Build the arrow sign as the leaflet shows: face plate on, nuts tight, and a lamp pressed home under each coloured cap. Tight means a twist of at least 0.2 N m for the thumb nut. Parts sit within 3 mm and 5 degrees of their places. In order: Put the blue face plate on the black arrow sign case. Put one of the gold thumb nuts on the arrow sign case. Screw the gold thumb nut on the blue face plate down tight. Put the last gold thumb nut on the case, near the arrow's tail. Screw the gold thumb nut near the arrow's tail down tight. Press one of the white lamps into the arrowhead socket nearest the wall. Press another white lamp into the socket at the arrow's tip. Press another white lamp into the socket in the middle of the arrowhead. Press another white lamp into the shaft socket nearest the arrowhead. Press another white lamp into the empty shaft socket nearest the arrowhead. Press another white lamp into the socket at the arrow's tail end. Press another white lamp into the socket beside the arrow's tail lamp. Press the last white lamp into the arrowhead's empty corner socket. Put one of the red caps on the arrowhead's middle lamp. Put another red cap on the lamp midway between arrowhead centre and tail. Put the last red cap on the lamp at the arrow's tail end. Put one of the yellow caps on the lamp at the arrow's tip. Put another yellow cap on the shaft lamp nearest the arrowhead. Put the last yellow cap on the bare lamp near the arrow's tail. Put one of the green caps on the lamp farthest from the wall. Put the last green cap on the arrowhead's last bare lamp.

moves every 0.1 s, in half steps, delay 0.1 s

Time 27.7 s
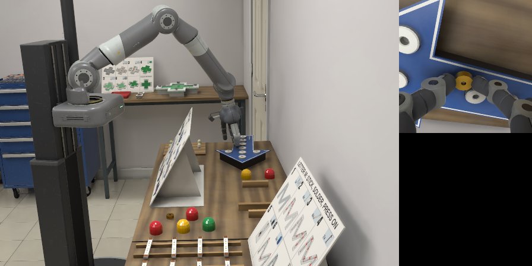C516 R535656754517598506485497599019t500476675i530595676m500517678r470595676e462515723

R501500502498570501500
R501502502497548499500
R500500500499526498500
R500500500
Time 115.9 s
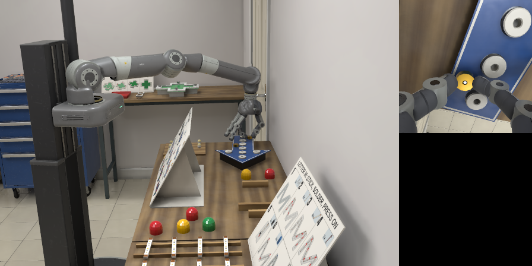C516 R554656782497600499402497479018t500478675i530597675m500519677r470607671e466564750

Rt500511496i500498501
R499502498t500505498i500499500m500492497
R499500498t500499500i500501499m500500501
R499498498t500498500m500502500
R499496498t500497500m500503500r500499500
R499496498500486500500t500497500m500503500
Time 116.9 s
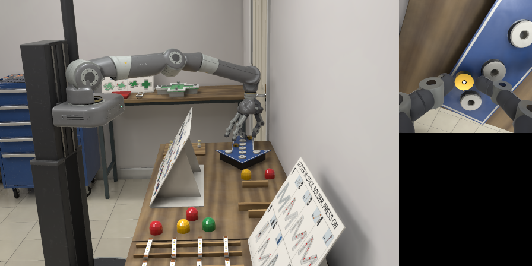C516 R554655782497600498408496462026t500473675i530597675m500523678r470606671e466562750

R500498500500398500500t500498501i500516489r500512490
R499500498500398500500i500512491r500508493
R499500498501398502500i500508493
R500500500501398502500r500503497
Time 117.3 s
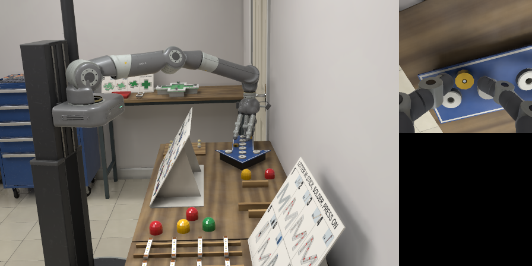C516 R554655782499600496469496405031t500472676i530619662m500526678r470621660e466559750

R500502500502398499500i500501499r500502498
R498502501502404499500
R496502502501424502500i500503497
R496506502499446503500i500505496
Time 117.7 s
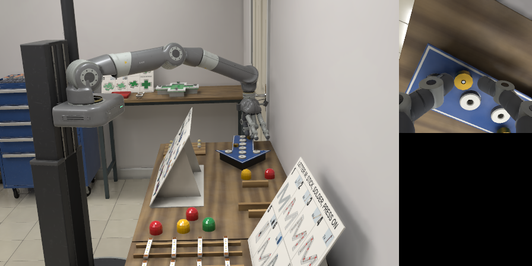C516 R554655782502600497544497410030t500473675i530621661m500526678r470624657e466555749

R498504501500474500500t500497501
R498502501500494500500t500496501
Rt500495501
Rt500494501
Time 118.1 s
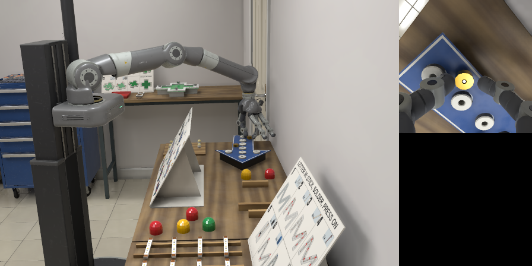C516 R554655782502600497565497424029t500474675i530623659m500526678r470624657e466554748

R498504501t500502501i500501499m500496500
R498506501
R498508501m500496500
R499508498t500497501i500502498m500496500
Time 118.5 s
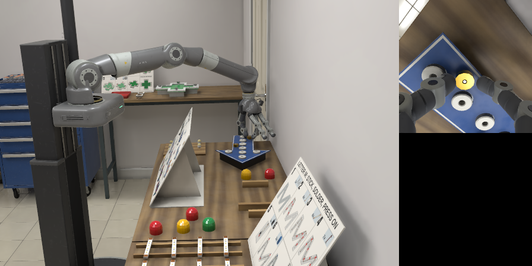C516 R554656782502600497565497424024t500476675i530623659m500524678r470624657e466555748

R501506497500504500500t500499501m500498500
R499506498500510500500t500504499i500500499m500491497r500497503
R500506500500520500500t500510497i500496503m500485494r500494505
R500506500500542500500t500512496i500493505m500481492r500493506
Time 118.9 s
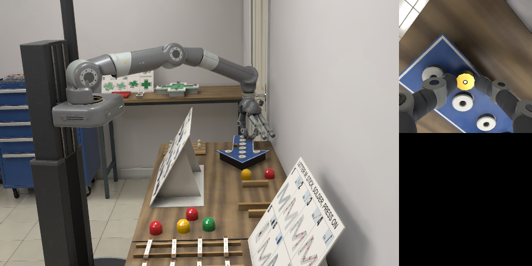C516 R554656782502600498564497423022t500477675i530622659m500522678r470624657e466555748

R500506500500566500500i500494505r500492506
R500506500498586501500t500512496i500496503r500492506
R499506498498598501500t500511496i500498501r500492506
R501504497497604499500r500492505
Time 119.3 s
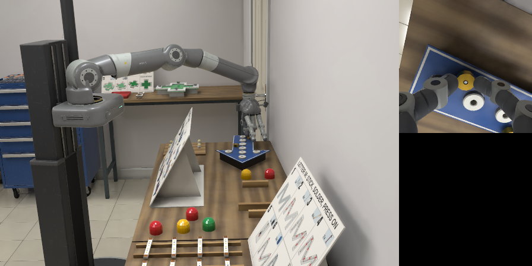C516 R554656782500600497522497403019t500479675i530610669m500521677r470615664e466558749

R499504498497606499500r500492505
R499506498500604500500i500502499r500492505
R499506498500604500500r500492505
R498504496500604500500r500492504
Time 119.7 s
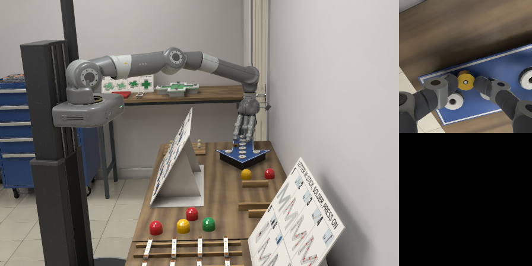C516 R554656782499600498448497415019t500479675i530604673m500521677r470605671e466561750

R499506498498598501500r500493503
R499504498498580501500
R498504496500554500500r500497502
R497504499500528500500
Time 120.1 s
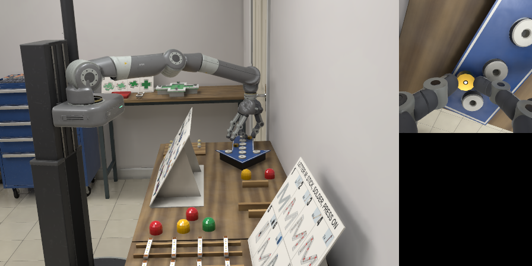C516 R554656782497600499405497469019t500479675i530607671m500520677r470597675e466563750

R497504499
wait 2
R497502499t500508497m500488496
Rt500502499m500497499
R497498499t500499500i500501500m500501500
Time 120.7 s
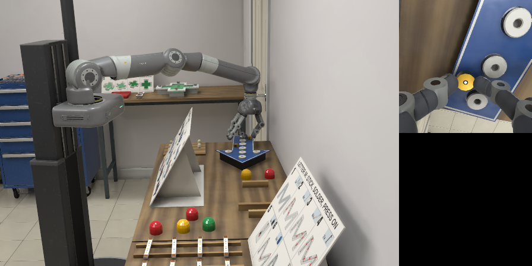C516 R554656782498600499402497480019t500478675i530607671m500520677r470595677e466562751

R497496499501498502500t500498500m500502500
R499496498501478502500t500498500m500503500
R499498498500454500500i500500501
R500498500500428500500t500499500i500498502
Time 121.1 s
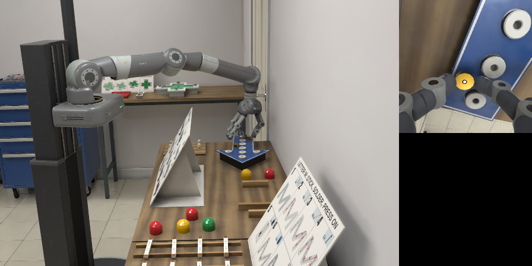C516 R554655782497600499403497477023t500476675i530607671m500522677r470595677e466562750

R498496501500408500500i500499501
R499498498500398500500t500498500i500506496m500501500r500511494
R500498500500398500500i500510493m500502500r500517491
R500498500500398500500t500498501i500508494r500517490
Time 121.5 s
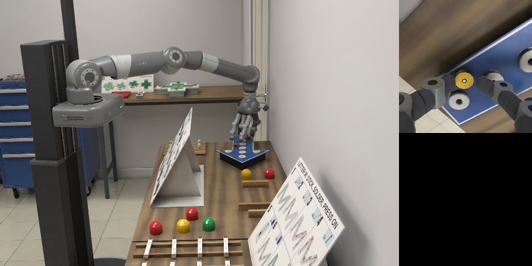C516 R554655782498600497441497420026t500475675i530608671m500524677r470597676e466560750

R500498500500398500500t500498501i500506495m500502501r500514490
R500500500500398500500i500507494r500507495
R499504498500398500500i500509492r500508494
R500504500501412502500t500499500
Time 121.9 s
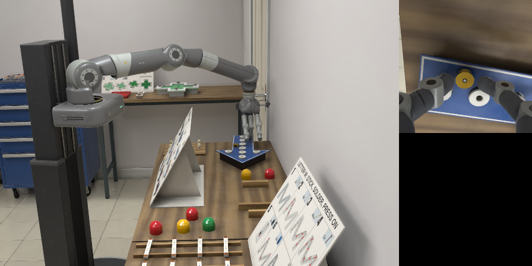C516 R554655782501600496515496401031t500472676i530617664m500526678r470613667e466557750

R498504501501432502500r500505496
R498504501500458500500t500497501r500505496
R498502501500482500500t500496501i500501499r500505496
Rt500495501r500504496
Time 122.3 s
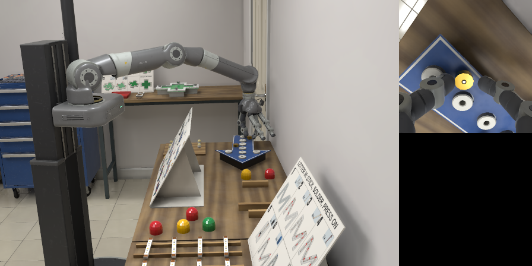C516 R554655782502600497563497423029t500474675i530623658m500527678r470620662e466554748

R498502501
Rt500496502i500501499m500499500r500502498
R498504501t500502501m500495500
R498508501t500503501m500495500
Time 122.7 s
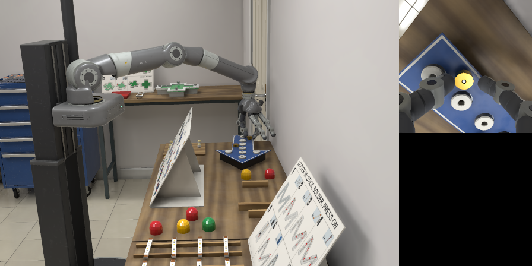C516 R554655782502600497565497424029t500474675i530623658m500526678r470623658e466554748

Rt500500501m500495500
Rt500499500m500499499
R499506498500506500500t500502499i500498502m500493497r500498502
R500506500500512500500t500507498i500496504m500486495r500493506
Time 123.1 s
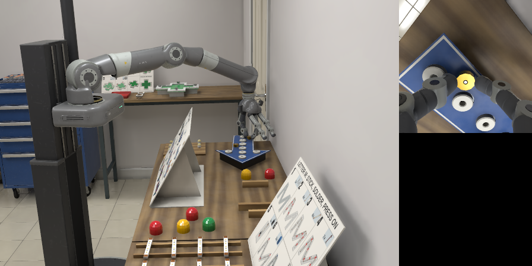C516 R554656782502600498565497424022t500477675i530624657m500522678r470624657e466555748

R500506500500528500500t500511497i500493506m500481493r500493506
R500504500500550500500i500492506r500492506
R499504498498574501500t500511496i500492506m500482493r500492506
R499504498498592501500i500492506r500492506
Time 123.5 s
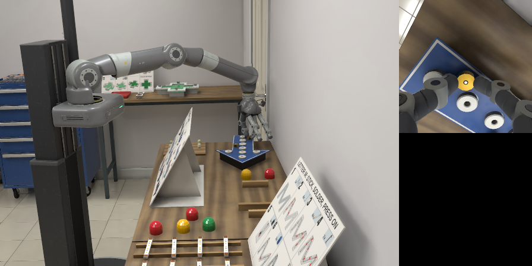C516 R554656782501600498547497412018t500479675i530618662m500520677r470617663e466556749

R499504498500602500500i500492505r500492505
R499504498500604500500i500492505r500492505
R499504498498604501500i500492505r500492505
R499504498498604501500i500492505r500492505
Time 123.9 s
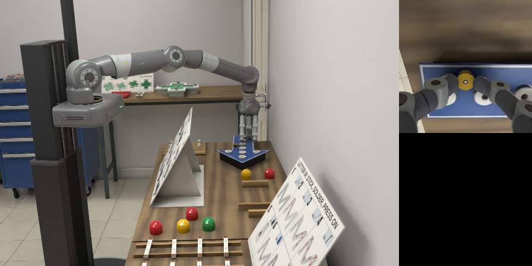C516 R554656782499600498476498403018t500479674i530608669m500520677r470607670e466559750

R499504498498602501500i500492505r500493504
R499504498498602501500i500492504r500496502
R499504498500590500500
R497504499500570500500i500496502m500483494r500498501
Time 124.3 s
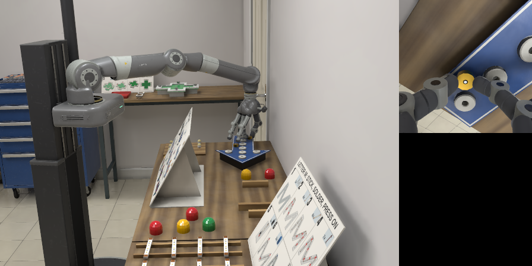C516 R554656782497600498420497440018t500479675i530600674m500519677r470600674e466563750

R497504499498542501500
R497506499498518501500
hold
hold
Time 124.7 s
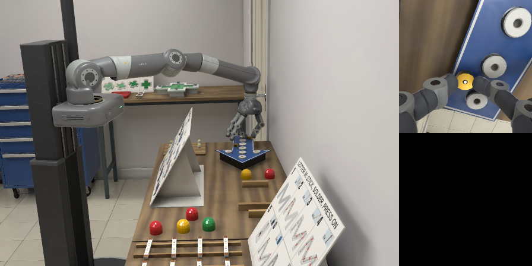C516 R554656782497600499402497479018t500478675i530595676m500519677r470598675e466563750

R499502498t500508497m500489496
Rt500502499m500497499
R497498499t500499500m500501500
R497496499500496500500t500498500m500502500
R499496498500478500500t500497500m500504500
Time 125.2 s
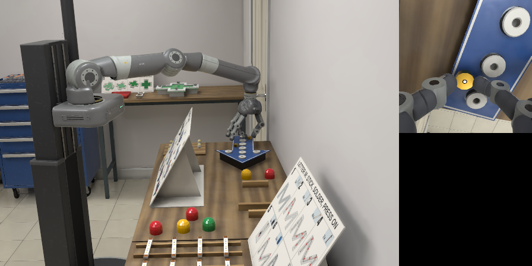C516 R554656782497600499402497479020t500476675i530595676m500520677r470598676e466562750

R499496498500454500500m500503500
R500496500500428500500
R500498500500408500500i500507496m500502500r500506497
R500498500500400500500t500498501i500517491m500502501r500515491
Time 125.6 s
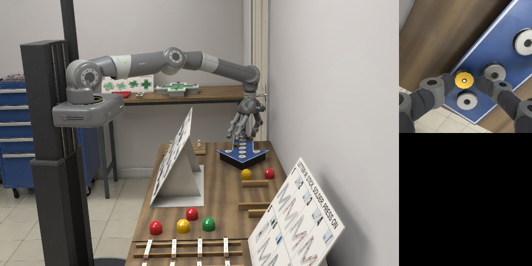C516 R554655782498600498420497441026t500474675i530595676m500523677r470598676e466561750

R499498498500398500500i500520488m500503501r500516490
R499498498500398500500t500498501i500516489r500515490e498486505
R500500500501398502500i500511492r500514490
R500502500501398502500t500499500i500510492r500510492
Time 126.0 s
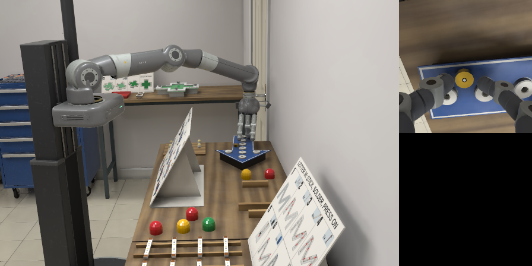C516 R554655782500600497485497401030t500473676i530616664m500526678r470616664e465558751

R501504497500398500500t500499500r500506495
R499502498502412499500r500503497
R496504502500430500500i500502498
R496504502500456500500t500497501
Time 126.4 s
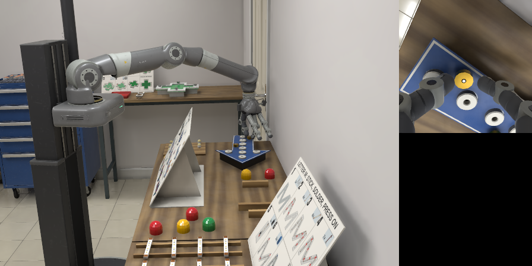C516 R554655782501600497548497412029t500474675i530623658m500526678r470623659e466555749

Rt500496501
hold
Rt500494502
Rt500496502m500499500
R499504503t500502501m500495500
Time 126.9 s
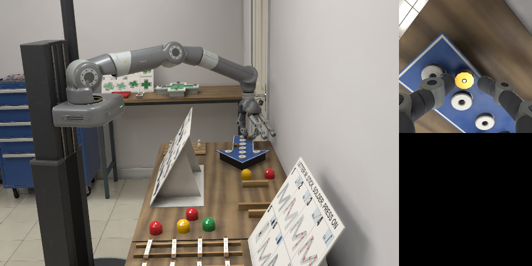C516 R554655782502600498564497424029t500474675i530625657m500526678r470624657e466554749

R499508503t500503501
Rt500503501m500495500
Rt500499500m500499499
R500504500500504500500t500503499i500497503m500491497r500497503
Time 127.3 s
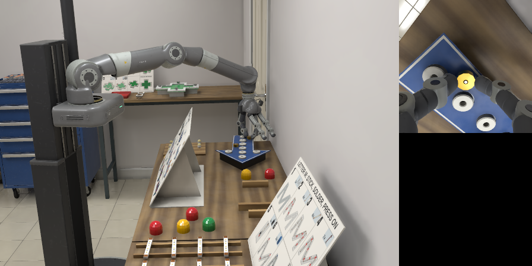C516 R554656782502600498564497424021t500478675i530625657m500522678r470624657e466554749

R500504500500512500500t500508497i500493506m500484494r500493506
R500504500500530500500t500511496i500493506m500480492
R501504502498552501500i500492506m500482493r500492506
R500504500498574501500t500511496i500492506m500481493r500492506
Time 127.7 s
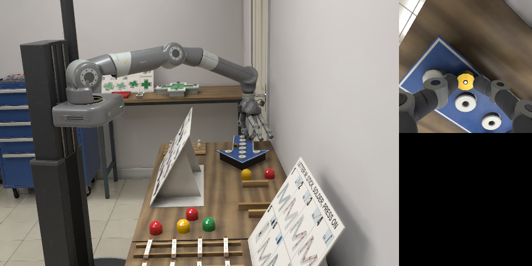C516 R554656782501600498552497415018t500479675i530618662m500520677r470618663e466555749

R500504500500592500500i500492506r500492506
R500504500500600500500i500492505r500492505
R500504500500604500500i500492505r500492505
R500504500498604501500i500492505r500492505
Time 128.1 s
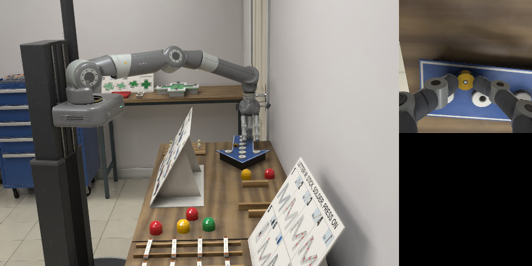C516 R554656782499600497486497401018t500479674i530608669m500520677r470608670e466559750

R500502500498604501500i500492505r500492504
R499504498500604500500
R499504498500604500500
R497502499498592501500i500499500m500482493r500495502
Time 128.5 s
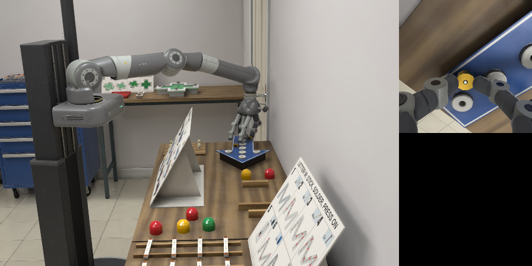C516 R554656782498600499420497439018t500479675i530600674m500519677r470599674e466562750

R497504499498570501500
R498504501500544500500
Ri500497501
hold
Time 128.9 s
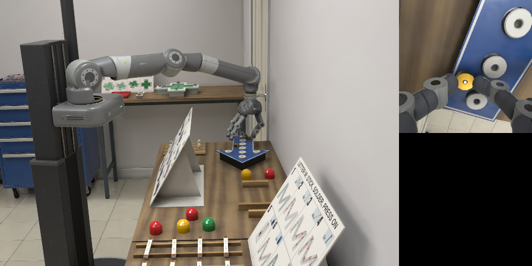C516 R554656782497600500402497479018t500479675i530599674m500519677r470595676e466563750

hold
R497502499t500508498i500498501m500487496
R497500499t500502499i500501500m500496499
R497498499t500499500m500501500
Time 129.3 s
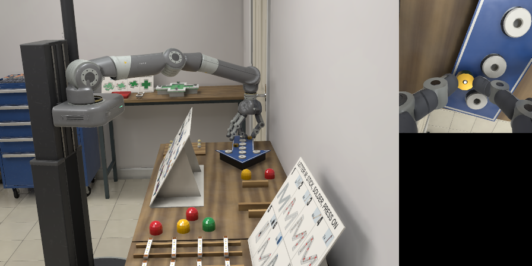C516 R554656782497600500402497479018t500478675i530596676m500519677r470595676e466562751

R498496501500498500500t500498500m500502500
R500496500500478500500t500497500m500504500
R500496500500454500500
R500496500500428500500i500502499m500503500r500502499
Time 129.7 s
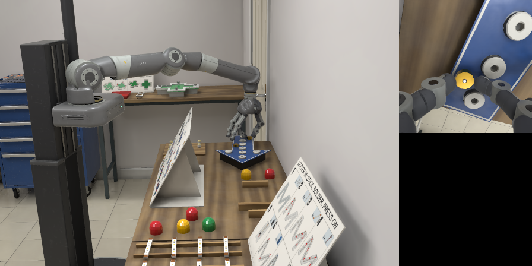C516 R554655782497600499405497468024t500475675i530598675m500522678r470595676e465562751

R500496500500408500500t500498500i500514492m500503500r500515492
R499498498500400500500t500498500i500516490r500517491
R499498498500398500500i500516490r500516490
R500498500500398500500t500498500i500513490m500501500r500515489
